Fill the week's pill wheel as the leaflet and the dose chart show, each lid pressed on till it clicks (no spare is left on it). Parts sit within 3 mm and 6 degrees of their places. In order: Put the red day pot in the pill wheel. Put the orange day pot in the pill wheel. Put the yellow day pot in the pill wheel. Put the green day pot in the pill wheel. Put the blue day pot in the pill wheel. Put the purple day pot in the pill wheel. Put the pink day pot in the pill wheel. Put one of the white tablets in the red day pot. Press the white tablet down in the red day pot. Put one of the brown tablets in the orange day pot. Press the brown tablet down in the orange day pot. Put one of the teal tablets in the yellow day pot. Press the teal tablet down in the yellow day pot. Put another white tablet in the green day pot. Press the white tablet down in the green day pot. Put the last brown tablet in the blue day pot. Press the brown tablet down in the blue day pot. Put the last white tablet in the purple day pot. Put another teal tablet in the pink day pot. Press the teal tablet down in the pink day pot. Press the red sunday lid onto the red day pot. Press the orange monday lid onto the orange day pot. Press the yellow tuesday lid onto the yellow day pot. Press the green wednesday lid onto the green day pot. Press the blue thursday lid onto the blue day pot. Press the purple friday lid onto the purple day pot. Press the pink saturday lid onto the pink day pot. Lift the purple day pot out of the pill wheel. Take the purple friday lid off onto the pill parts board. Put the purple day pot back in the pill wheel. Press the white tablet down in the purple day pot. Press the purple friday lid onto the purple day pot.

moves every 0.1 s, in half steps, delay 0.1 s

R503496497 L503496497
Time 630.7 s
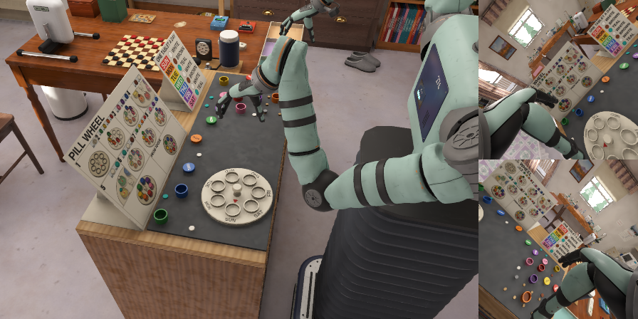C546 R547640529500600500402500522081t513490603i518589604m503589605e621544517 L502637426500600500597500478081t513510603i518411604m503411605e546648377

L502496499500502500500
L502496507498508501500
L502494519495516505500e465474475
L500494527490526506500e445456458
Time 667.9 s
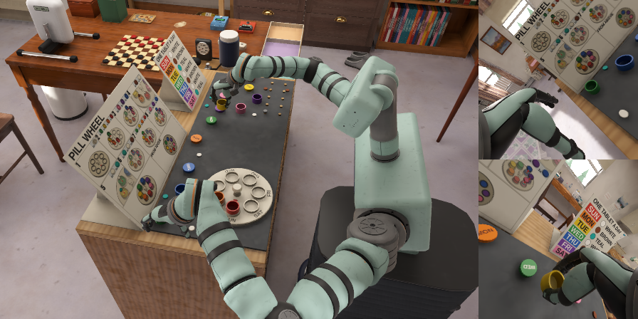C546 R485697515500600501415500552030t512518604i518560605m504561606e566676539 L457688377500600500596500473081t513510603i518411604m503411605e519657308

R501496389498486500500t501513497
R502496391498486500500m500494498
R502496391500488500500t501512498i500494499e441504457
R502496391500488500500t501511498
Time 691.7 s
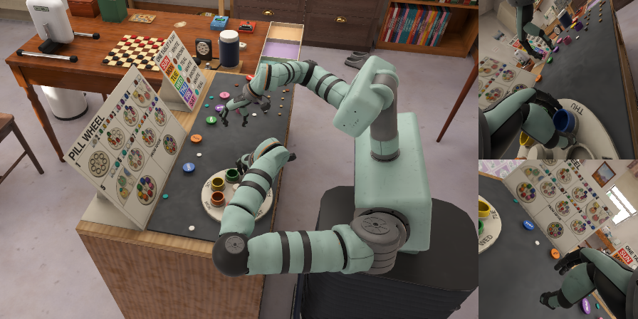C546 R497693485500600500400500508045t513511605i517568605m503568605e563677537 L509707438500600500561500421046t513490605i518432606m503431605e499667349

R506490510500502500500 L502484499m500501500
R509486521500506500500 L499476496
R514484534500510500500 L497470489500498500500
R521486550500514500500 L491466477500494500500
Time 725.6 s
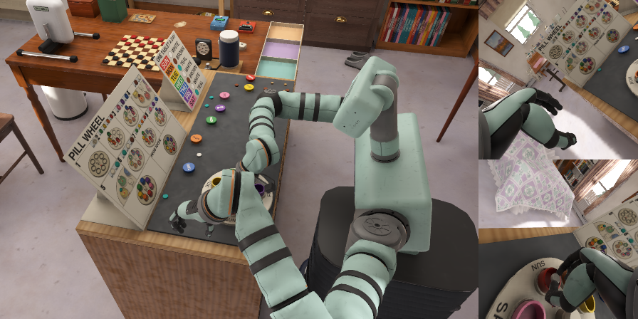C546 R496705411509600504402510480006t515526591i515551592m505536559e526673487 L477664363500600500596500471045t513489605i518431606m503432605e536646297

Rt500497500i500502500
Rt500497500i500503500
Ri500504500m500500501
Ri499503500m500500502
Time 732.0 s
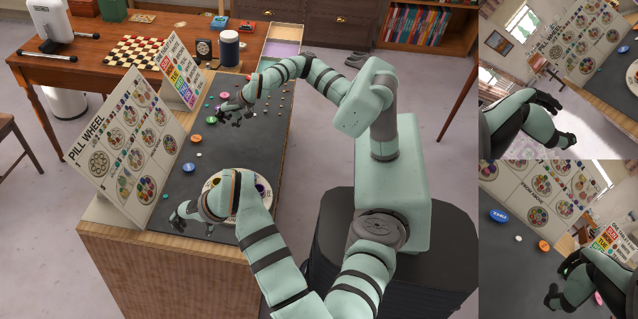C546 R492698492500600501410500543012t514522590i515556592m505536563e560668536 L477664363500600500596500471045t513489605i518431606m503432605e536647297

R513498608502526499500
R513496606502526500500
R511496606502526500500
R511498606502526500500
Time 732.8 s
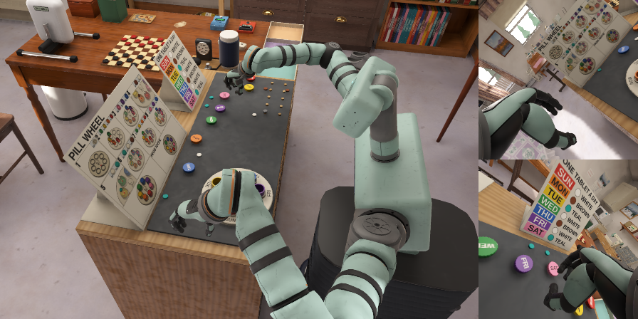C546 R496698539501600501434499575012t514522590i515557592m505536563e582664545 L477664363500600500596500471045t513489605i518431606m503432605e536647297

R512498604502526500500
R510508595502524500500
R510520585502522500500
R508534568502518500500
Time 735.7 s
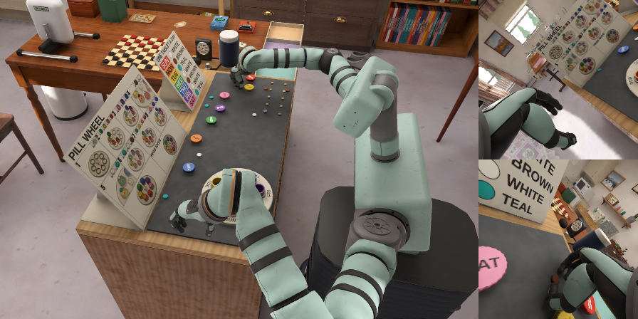C546 R499715572501600502457498590012t514522590i515557591m505536563e584670546 L477664363500600500596500471045t513489605i518431606m503432605e536647297

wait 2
Rt501505500i500496500
hold
R502500499
Ri500496501
Ri500496501
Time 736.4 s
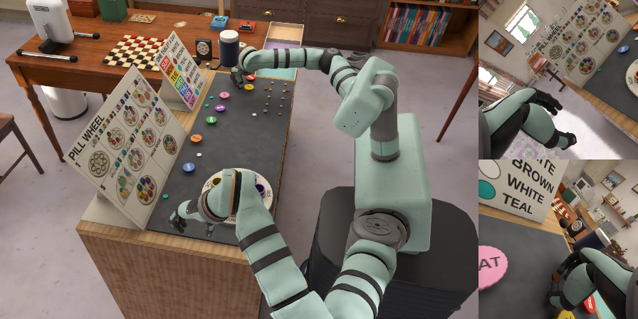C546 R499715572501600502457499590006t515526590i515554591m505536563e584670546 L477664363500600500596500471045t513489605i518431606m503432605e536647297

Rt500497500i500500501
Rt500498500i500500499m500500498
R502498499
R502494499t500501500i500498500m500500498
R502490500m500500498
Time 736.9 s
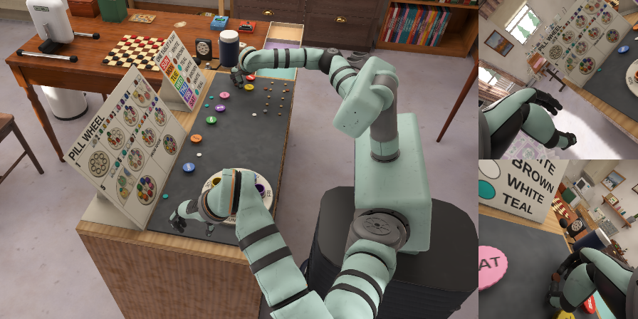C546 R499715572501600502457499590007t515525590i515552591m505536561e584670546 L477664363500600500596500471045t513489605i518431606m503432605e536647297

R502486499
R502476490
R500464482500498500500t500502499
R498454467500494500500
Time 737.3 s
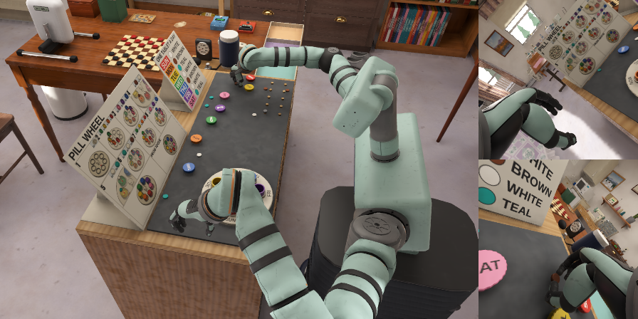C546 R499712571501600502457499590006t514525590i515551591m505536559e584669546 L477664363500600500596500471045t513489605i518431606m503432605e536647297

R496452450498492500500
R494456431498490500500t500501500
R494462414499488498500
R493470403499486498500i500498499
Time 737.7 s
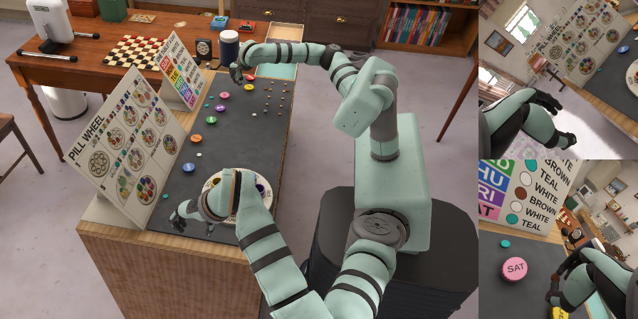C546 R497703558501600502451499587006t515526590i515551592m505536559e584666545 L477664363500600500596500471045t513489605i518431606m503432605e536647297

R491480395499486498500
R490490390497486497500
R490496390496484499500
R492498391496484499500
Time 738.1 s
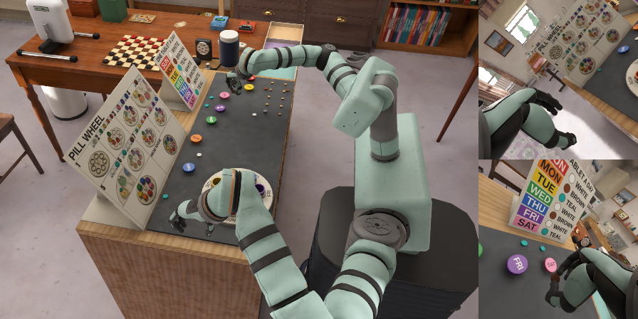C546 R495699536503600501442501581006t515526590i515551591m505536559e578665544 L477664363500600500596500471045t513489605i518431606m503432605e536647297

R491498393497484497500
R490496390497484497500
R492496391499484498500
R491496393499484498500
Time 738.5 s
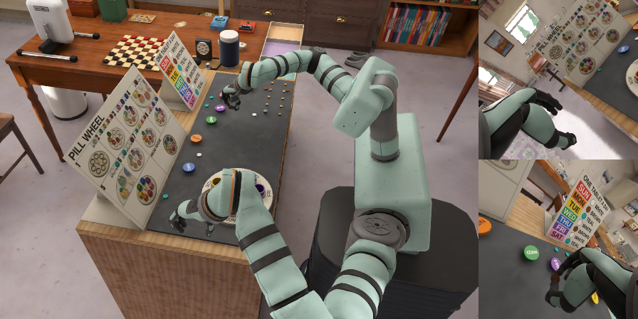C546 R493700512504600500433503574006t515526590i515551591m505536559e568666540 L477664363500600500596500471045t513489605i518431606m503432605e536647297

R491498393496484499500
R492498391496484499500
R493496393499484498500
R493496393499484498500e435500445
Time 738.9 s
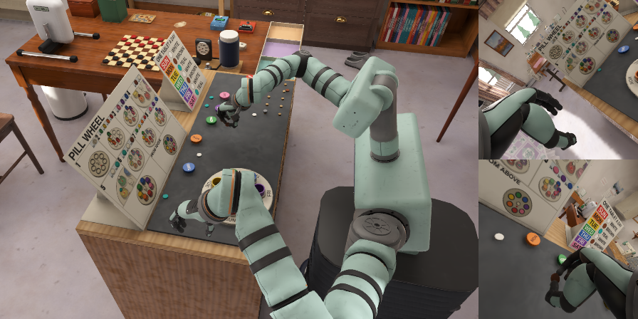C546 R491700488505600500424504565005t515526590i515551591m505536559e555665532 L477664363500600500596500471045t513489605i518431606m503432605e536647297

R491498393496484499500t500501500i500499500e438504442
R491498393496484499500t500501500e441502438
R496498415498488500500t500505500i500496501m500500503e453502447
R499496461
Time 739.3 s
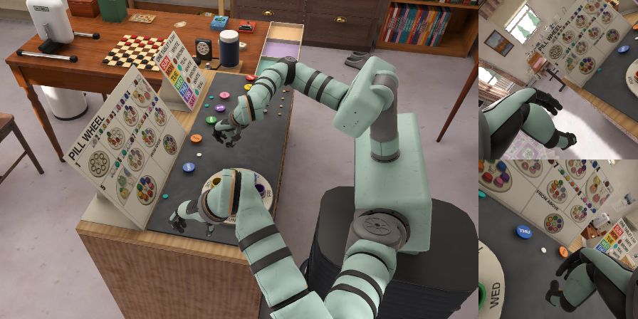C546 R489700465507600499417506556004t515527590i515549591m505536559e541664519 L477664363500600500596500471045t513489605i518431606m503432605e536646297

Ri500496500
Rt500504500i501495499
R503496503500500500500t500496500i499506500
R502494507t500491500i499511500
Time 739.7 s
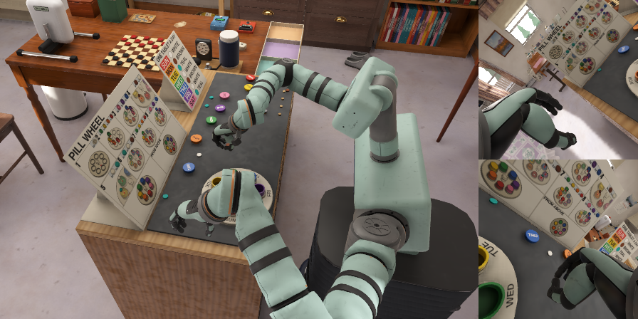C546 R489700462507600499417506555000t515532590i516545591m505536562e539663516 L477664363500600500596500471045t513489605i518431606m503432605e536647297

R504492517501502502500
R504490532501504504500i499507500
R506492543501504504500
R508498551503504505500
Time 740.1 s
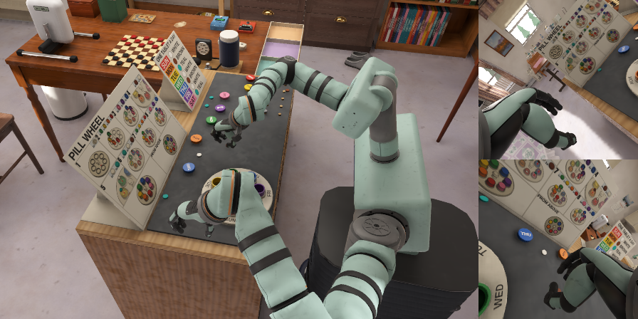C546 R489698467505600500417504556011t515523590i515556592m505536562e541663518 L477664363500600500596500471045t513489605i518431606m503432605e536647297

R507510555503506505500
R504528550503504505500e524538529
R505542540503504505500e521550524
R504548526
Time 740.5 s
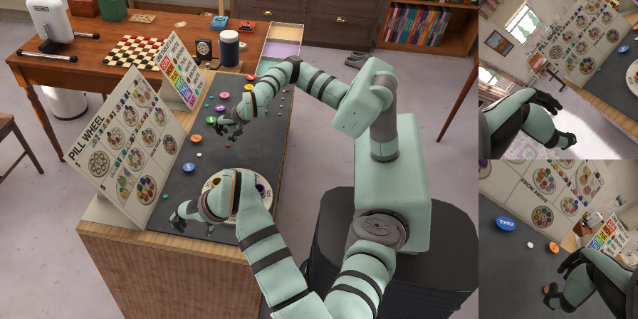C546 R490703478501600502419500559012t515522590i514557592m505536562e547667526 L477664363500600500596500471045t513489605i518431606m503432605e536647297

R505542514
R505528505
R501514502500500502500
hold
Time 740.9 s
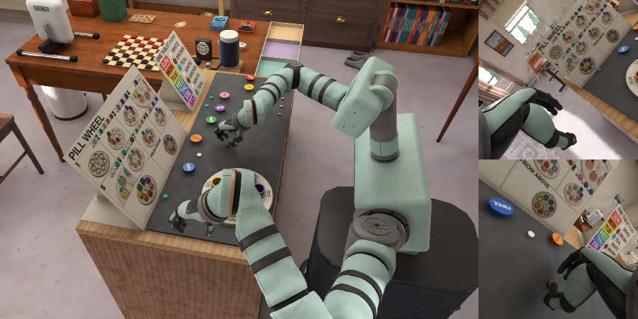C546 R490711481501600502420499560012t515522590i514557592m505536562e549674528 L477664363500600500596500471045t513489605i518431606m503432605e536647297

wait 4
R504498501
hold
hold
R509500506
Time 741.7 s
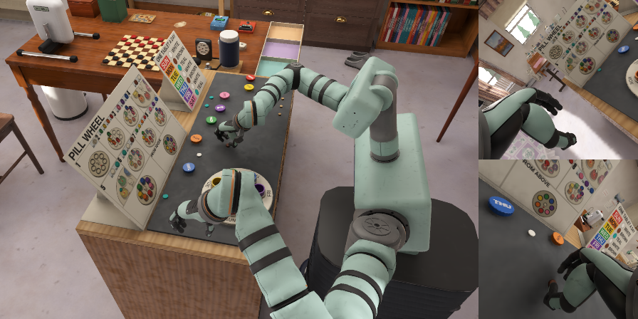C546 R490712481500600502420499560012t515522590i514557592m505536562e550675529 L477664363500600500596500471045t513489605i518431606m503432605e536647297

R512504509
R511506507
R505508503
R502508500
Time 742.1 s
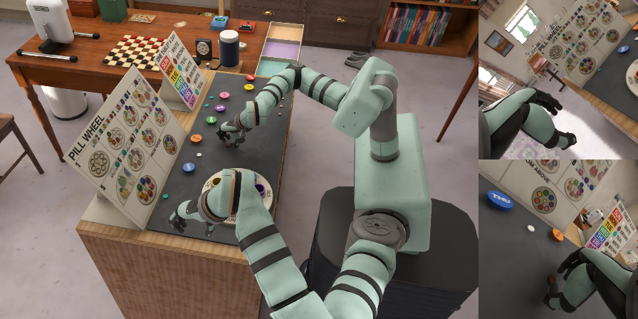C546 R492714482500600502420499560012t515522590i514557592m505536562e551675530 L477664363500600500596500471045t513489605i518431606m503432605e536647297

R502508500
R502504500
R502502500
hold
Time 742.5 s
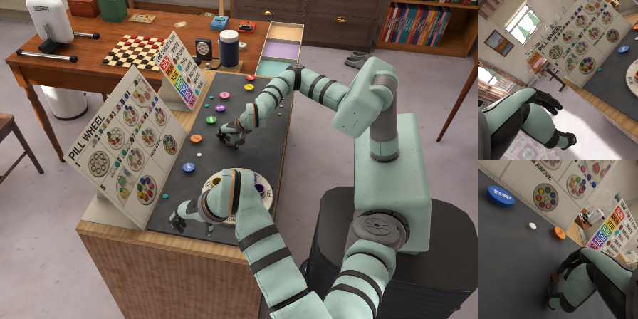C546 R492715482500600502420499560012t515522590i514557592m505536562e552677530 L477664363500600500596500471045t513489605i518431606m503432605e536647297

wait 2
R500500498
R501502496t500502500i500498500
Rt500505500i500496500
R500500498
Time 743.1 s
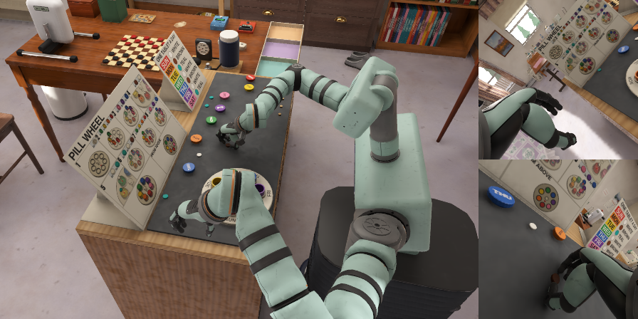C546 R491716482500600502420499560011t514523590i514557591m505536562e551677530 L477664363500600500596500471045t513489605i518431606m503432605e536647297

Ri500496501
Ri500496501
Rt500497500i500500501
Rt500498500i500500499m500500499
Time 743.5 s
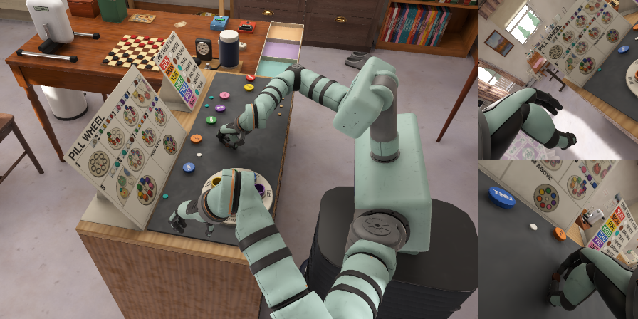C546 R491716482500600502420499560006t514527590i515553591m505536562e551677529 L477664363500600500596500471045t513489605i518431606m503432605e536647297

Rm500500498
R504498501t500501500i500498500
R502494500m500500498
R502490500
R502488499
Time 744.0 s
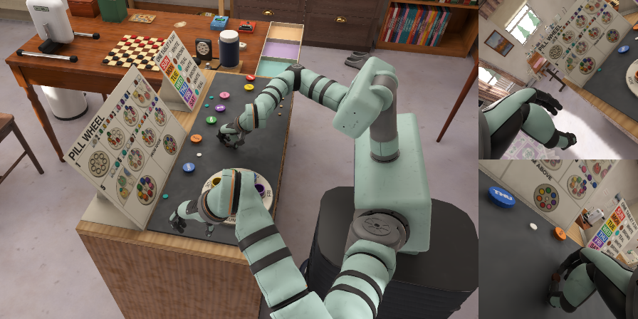C546 R491715482500600502420499560006t514525590i515552591m505536560e551677530 L477664363500600500596500471045t513489605i518431606m503432605e536647297

R502476492t500501500
R500464482500498500500
R500456467500496498500
R497454452499494498500t500502499
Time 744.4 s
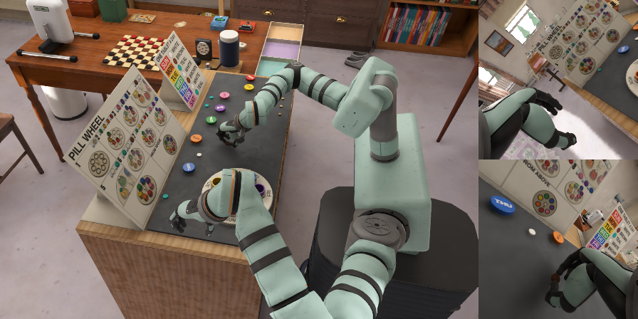C546 R491711480500600502419499559006t514525590i515551591m505536559e550673528 L477664363500600500596500471045t513489605i518431606m503432605e536647297

R495456435499492498500
R493462418499490498500
R492470407497488495500e448486436
R492480399497486495500e448496427
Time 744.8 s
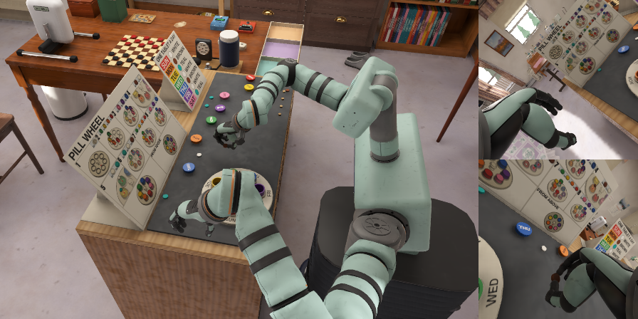C546 R490702466502600501416501554006t514526590i515552591m505536559e541665519 L477664363500600500596500471045t513489605i518431606m503432605e536647297

R492490397497486497500e451498422
R492496397497486497500i500498499e457502422
R492500399497486495500e462510419
R492502405495486497500e470516423
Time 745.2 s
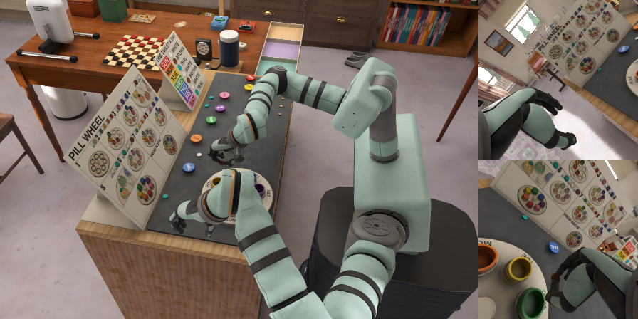C546 R487700443506600500411505545006t514526590i515552591m505536559e531663502 L477664363500600500596500471045t513489605i518431606m503432605e536647297

R495508419494488499500e477522433
R496512433496492499500e483524442
R498512450498494500500e488524456
R500510467498494500500
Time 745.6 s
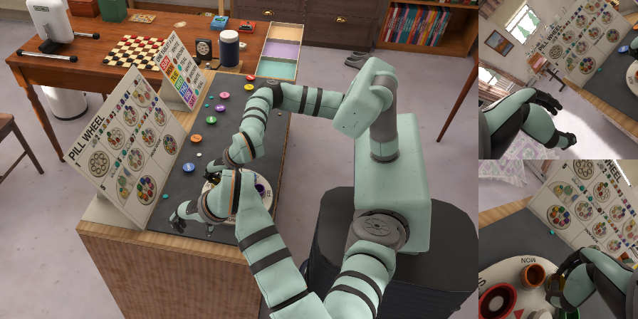C546 R486702424509600499408509538005t514526590i515551591m505536559e525666487 L477664363500600500596500471045t513489605i518431606m503432605e536647297

R500506484
R501502494
hold
hold
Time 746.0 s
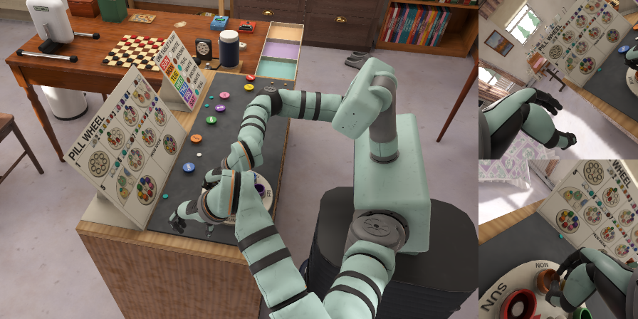C546 R485704419510600499407510535005t514526590i515551591m505536559e525668482 L477664363500600500596500471045t513489605i518431606m503432605e536647297

hold
hold
hold
R503496503
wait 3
R501502502
R501506502t500501500i500499500
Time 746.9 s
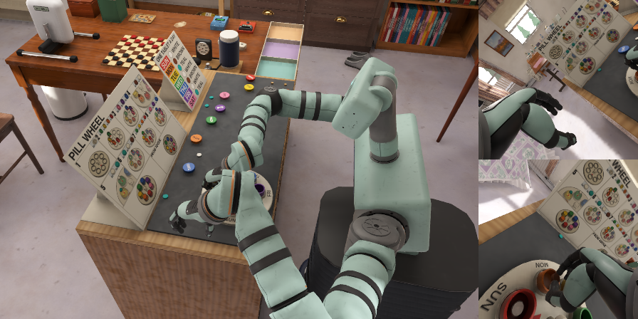C546 R485704419510600498407510535005t514526590i515551591m505536559e525668483 L477664363500600500596500471045t513489605i518431606m503432605e536647297

Rt500501500
R504498501t500499500i500501500
Rt500498500i500501500
Rt500497500i500502500
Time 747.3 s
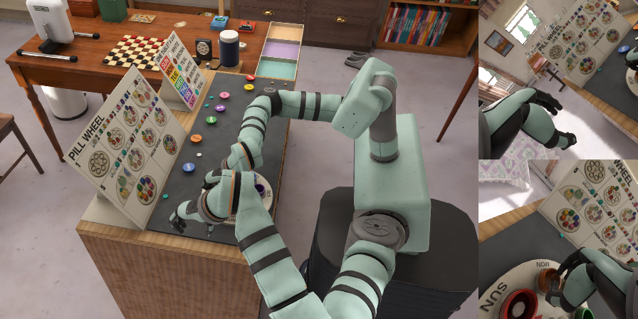C546 R485705419510600498407510535006t514525590i515552592m505536559e525669483 L477664363500600500596500471045t513489605i518431606m503432605e536647297

Rt500497500i500503500
Ri500504500m500500501
Rm500500502
Ri499502500
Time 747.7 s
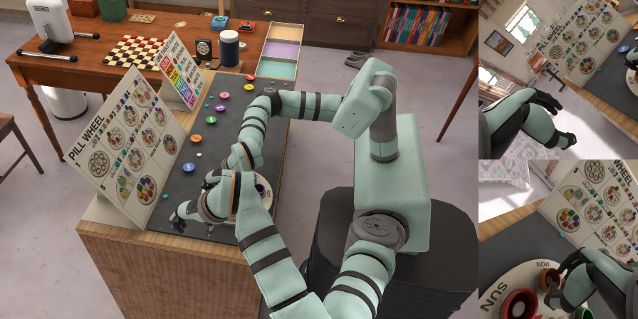C546 R485705419510600498407510535011t514522590i515556592m505536560e525669483 L477664363500600500596500471045t513489605i518431606m503432605e536647297

Rm500500502
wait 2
R501492502t499494501i499506500
R500486502t499489501i499511500
R497482503500498502500t499486504i499516504
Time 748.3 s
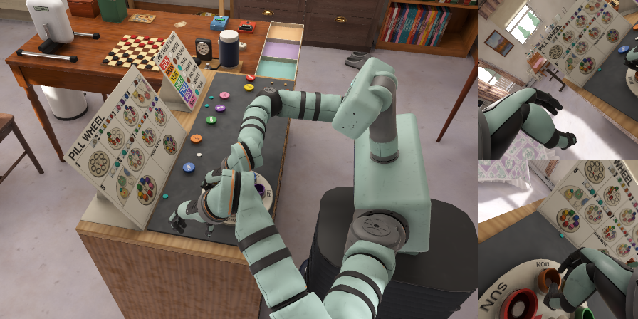C546 R485705419510600498407510535013t514521590i514558592m505536562e525669483 L477664363500600500596500471045t513489605i518431606m503432605e536647297

R495482505t499484509i499517511
R492484506501498504500t499486512i499514512
R488484505501498504500
R486488505501496504500
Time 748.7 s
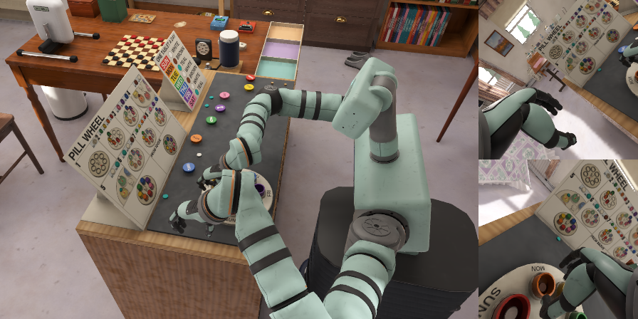C546 R483702420508600499406508534041t513504599i512578602m505536562e525667483 L477664363500600500596500471045t513489605i518431606m503432605e536647297

R486492507501496506500t500498501
R486494507501496506500
R486496507501496506500
R488498507
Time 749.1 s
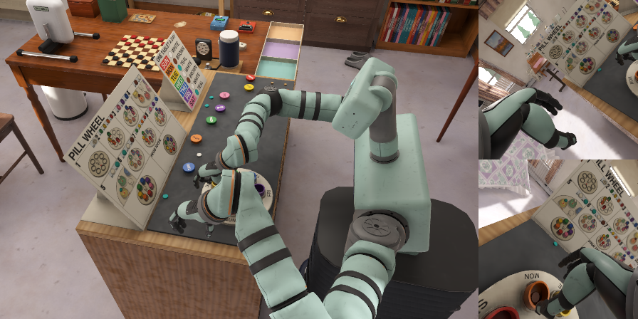C546 R479701421504600499405504531047t512499604i512581605m505536562e525669484 L477664363500600500596500471045t513489605i518431606m503432605e536647297

R488498507501498504500
R491500504501498504500e500522498
R495502503499498504500
R497502503
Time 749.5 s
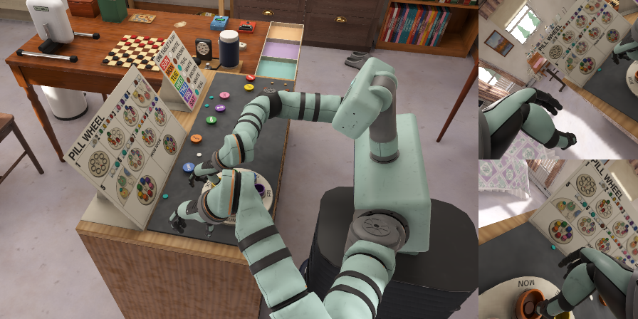C546 R476701422501600500404501530048t512498604i512581605m505536562e525672484 L477664363500600500596500471045t513489605i518431606m503432605e536647297

R500502502
R502500500
R504500501
R504510501
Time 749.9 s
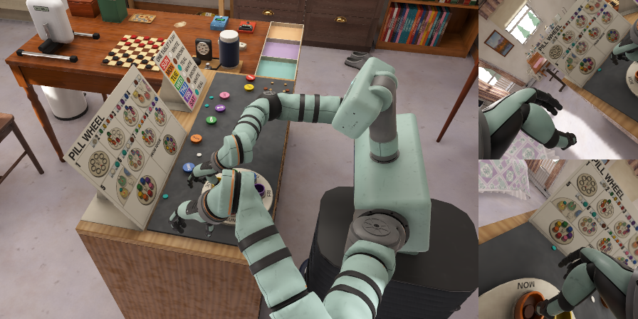C546 R475702422501600500404501529048t512498604i512581605m505536562e525673484 L477664363500600500596500471045t513489605i518431606m503432605e536647297

R503520503
R503520503
R502516500
R500506500
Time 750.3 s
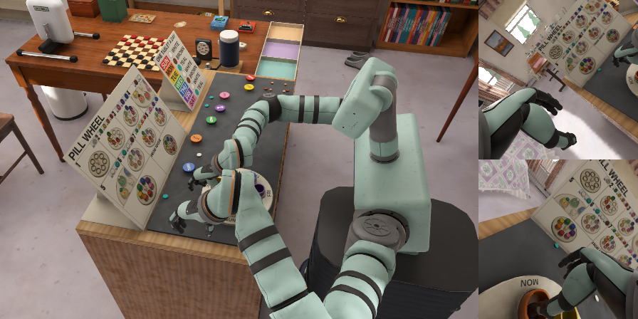C546 R475706423500600500404500529048t512498604i512581605m505536562e525676484 L477664363500600500596500471045t513489605i518431606m503432605e536647297

R500502500
R496502499t501500500
R494500499501500502500
R498490500
